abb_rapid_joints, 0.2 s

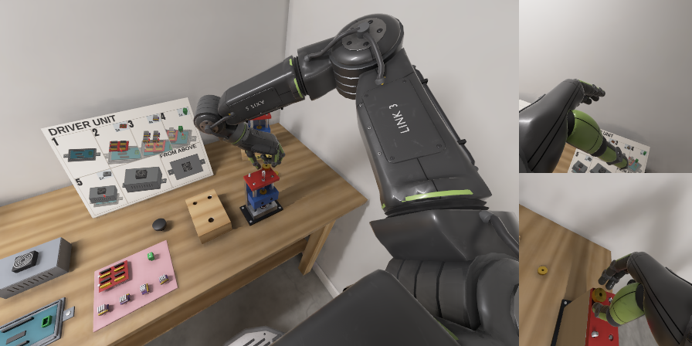R joints 116 25 -130 93 -80 105 -20, 467 -263 186, -3 -13 -99, -26 -96 13, 29, tips 15 25 124, 23 69 125, 6 69 125, -10 40 66, -21 39 59. L joints 104 56 -33 127 66 -93 106, 398 194 608, 65 -64 -41, -76 -54 -37, 96, tips 15 12 123, 21 -106 124, 4 -106 125, -13 -107 122, -28 -104 102. Torso joints 472. Base. Head -29 45. Camera 95 -38 583, 62 -34 -71, -48 -88 0
T_ROB_R: MoveAbsJ [116.4,24.8,-129.5,92.6,-80.2,105.2,-19.5], vmax, fine, tool0;
T_ROB_R: g_MoveTo 29.2;
T_ROB_R: Set_thumb [15.0,24.7,124.4];
T_ROB_R: Set_index [23.5,69.0,125.3];
T_ROB_R: Set_middle [6.2,68.7,125.2];
T_ROB_R: Set_ring [-9.8,40.1,65.9];
T_ROB_R: Set_little [-21.4,38.7,59.4];
T_ROB_L: MoveAbsJ [104.3,56.1,-33.4,126.5,66.3,-93.5,105.8], vmax, fine, tool0;
T_ROB_L: g_MoveTo 96.0;
T_ROB_L: Set_thumb [15.0,12.0,123.1];
T_ROB_L: Set_index [21.1,-105.7,124.2];
T_ROB_L: Set_middle [4.0,-106.2,125.3];
T_ROB_L: Set_ring [-12.6,-106.9,121.5];
T_ROB_L: Set_little [-28.2,-104.4,102.2];
Set_torso [472.3];
Set_base [0.0,0.0,0.0];
Set_head [-28.6,45.1];

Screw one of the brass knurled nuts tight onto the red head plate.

T_ROB_R: MoveAbsJ [119.1,28.4,-130.4,105.2,-93.0,98.7,-29.8], vmax, fine, tool0;
T_ROB_R: g_MoveTo 19.8;
T_ROB_R: Set_thumb [15.0,29.7,124.4];
T_ROB_R: Set_index [23.5,65.0,125.3];
T_ROB_R: Set_middle [6.2,63.7,125.2];
T_ROB_R: Set_little [-21.2,38.7,59.5];
T_ROB_L: MoveAbsJ [104.2,56.1,-33.4,126.5,66.2,-93.4,105.7], vmax, fine, tool0;
Set_base [-0.1,0.1,0.0];
